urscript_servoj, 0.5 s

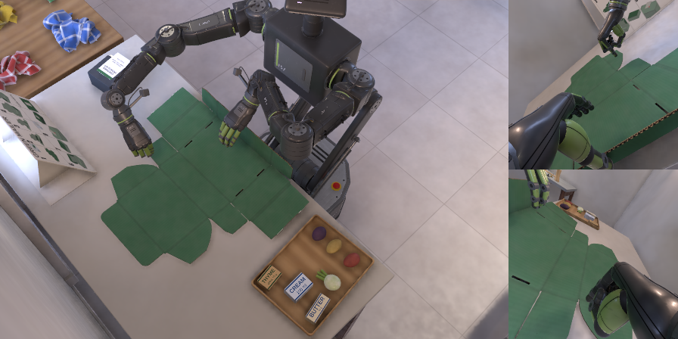R joints 80 34 -82 47 128 -75 -71, 590 -194 859, -10 18 -98, 21 96 16, 0, tips 21 44 80, 18 48 125, 6 44 74, -10 40 66, -22 39 59. L joints 101 9 -100 129 57 -97 120, 348 -31 906, 7 0 -100, -100 3 -7, 89, tips 15 5 125, 21 -98 125, 4 -98 125, -12 -99 121, -28 -98 106. Torso joints 348. Base. Camera 1063 772 2506, -36 -35 -87, -71 70 1
servoj([1.3879, 0.5886, -1.4334, 0.8226, 2.2405, -1.3041, -1.2387]) # right
rq_move(255) # right
set_thumb([0.021, 0.044, 0.080]) # right
set_index([0.018, 0.048, 0.125]) # right
set_middle([0.006, 0.044, 0.074]) # right
set_ring([-0.010, 0.040, 0.066]) # right
set_little([-0.022, 0.039, 0.059]) # right
servoj([1.7624, 0.1490, -1.7535, 2.2574, 0.9996, -1.6889, 2.0968]) # left
rq_move(19) # left
set_thumb([0.015, 0.005, 0.125]) # left
set_index([0.021, -0.098, 0.125]) # left
set_middle([0.004, -0.098, 0.125]) # left
set_ring([-0.012, -0.099, 0.121]) # left
set_little([-0.028, -0.098, 0.106]) # left
set_torso([0.348])
set_base([0.000, 0.000, 0.0000])

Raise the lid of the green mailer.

servoj([1.3880, 0.5894, -1.4334, 0.8237, 2.2404, -1.3036, -1.2382]) # right
set_index([0.017, 0.048, 0.124]) # right
set_middle([0.006, 0.043, 0.075]) # right
servoj([1.7623, 0.1487, -1.7539, 2.2577, 0.9988, -1.6894, 2.0975]) # left
rq_move(21) # left
set_thumb([0.015, 0.005, 0.123]) # left
set_middle([0.004, -0.098, 0.126]) # left
set_ring([-0.013, -0.099, 0.121]) # left
set_little([-0.028, -0.099, 0.105]) # left
set_base([0.007, 0.000, 0.0000])
